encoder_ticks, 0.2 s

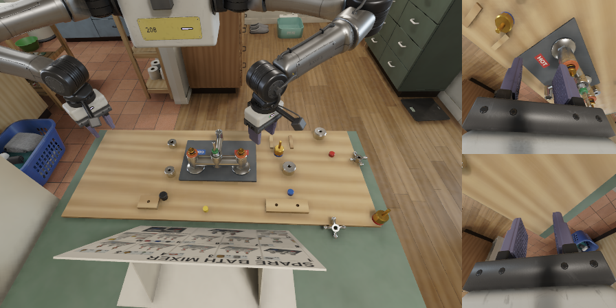R joints 91 46 -101 124 -95 81 -151, 417 -177 1018, 0 0 -100, 76 -65 0, 40. L joints 93 63 -106 121 85 -78 101, 428 301 1002, -1 0 -100, 68 -73 -1, 46. Torso joints 386. Base. Camera 889 252 1485, -62 -6 -78, -4 100 -5
3088,2577,897,3461,970,2970,325,40,3108,2766,841,3425,3012,1159,3197,46,386,0,0,2048

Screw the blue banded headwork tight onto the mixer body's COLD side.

3089,2577,897,3462,971,2970,325,40,3098,2792,842,3436,3000,1161,3283,46,386,0,0,2048
